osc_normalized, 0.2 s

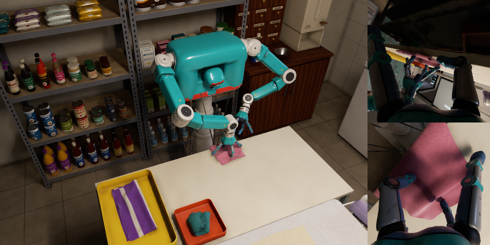R 342 -2 14, 1 -1 -100, 100 3 1, 73, tips 0 -42 123, 91 0 113, 0 45 123, -95 0 110. L 242 117 40, 57 -59 -57, -11 63 -77, 46, tips 0 30 123, 96 0 108, 0 -30 123, -96 0 108. Base. Camera 1444 -677 1307, -72 26 -64, 36 93 -2

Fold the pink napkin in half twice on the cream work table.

[-0.025, -0.001, 0.006, 0.000, 0.000, 0.000, -0.13, 0.000, 0.000, 0.000, 0.000, 0.000, 0.000, 0.000, 0.000, 0.000, 0.000, 0.000, 0.000, 0.000, 0.000, 0.000, 0.000, 0.000, 0.000, 0.27, 0.000, 0.000, 0.000, 0.000, 0.000, 0.000, 0.000, 0.000, 0.000, 0.000, 0.000, 0.000, 0.000, 0.000, 0.000]
